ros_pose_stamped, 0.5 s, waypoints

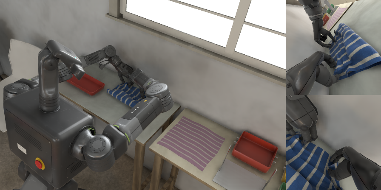R 666 -7 799, 1 0 -100, 100 -1 1, 22, tips 15 28 125, 24 66 126, 6 64 126, -10 40 66, -21 39 59. L 689 148 798, 20 -6 -98, -7 99 -8, 29, tips 15 -25 124, 24 -69 125, 7 -69 125, -10 -40 66, -22 -39 60. Base. Camera -319 -608 1757, 65 41 -64, 58 -81 7
right_pose: {position: {x: 0.6659, y: -0.0068, z: 0.7989}, orientation: {x: 0.711, y: 0.703, z: 0.001, w: 0.004}}
right_gripper: {position: 0.0225}
right_thumb: {thumb_x: 0.0151, thumb_y: 0.0279, thumb_z: 0.1246}
right_index: {index_x: 0.0238, index_y: 0.0663, index_z: 0.1255}
right_middle: {middle_x: 0.0058, middle_y: 0.0644, middle_z: 0.1257}
right_ring: {ring_x: -0.0097, ring_y: 0.0404, ring_z: 0.0658}
right_little: {little_x: -0.0211, little_y: 0.0392, little_z: 0.0592}
left_pose: {position: {x: 0.6891, y: 0.1475, z: 0.7981}, orientation: {x: -0.037, y: 0.994, z: -0.034, w: 0.100}}
left_gripper: {position: 0.0291}
left_thumb: {thumb_x: 0.0152, thumb_y: -0.0249, thumb_z: 0.1239}
left_index: {index_x: 0.0240, index_y: -0.0689, index_z: 0.1253}
left_middle: {middle_x: 0.0068, middle_y: -0.0691, middle_z: 0.1250}
left_ring: {ring_x: -0.0103, ring_y: -0.0404, ring_z: 0.0662}
left_little: {little_x: -0.0216, little_y: -0.0392, little_z: 0.0597}
base: {forward: 0.0000, left: 0.0000, turn_left: 0.000}

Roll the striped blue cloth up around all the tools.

right_pose: {position: {x: 0.6658, y: -0.0067, z: 0.7990}, orientation: {x: 0.711, y: 0.703, z: 0.001, w: 0.004}}
right_gripper: {position: 0.0025}
right_thumb: {thumb_x: 0.0152, thumb_y: 0.0375, thumb_z: 0.1246}
right_index: {index_x: 0.0239, index_y: 0.0549, index_z: 0.1256}
right_middle: {middle_x: 0.0058, middle_y: 0.0527, middle_z: 0.1258}
right_ring: {ring_x: -0.0097, ring_y: 0.0405, ring_z: 0.0654}
right_little: {little_x: -0.0210, little_y: 0.0392, little_z: 0.0593}
left_gripper: {position: 0.0288}
left_thumb: {thumb_x: 0.0153, thumb_y: -0.0246, thumb_z: 0.1239}
left_index: {index_x: 0.0240, index_y: -0.0689, index_z: 0.1252}
left_middle: {middle_x: 0.0067, middle_y: -0.0692, middle_z: 0.1249}
left_little: {little_x: -0.0215, little_y: -0.0392, little_z: 0.0598}
base: {forward: 0.0000, left: -0.0001, turn_left: 0.000}
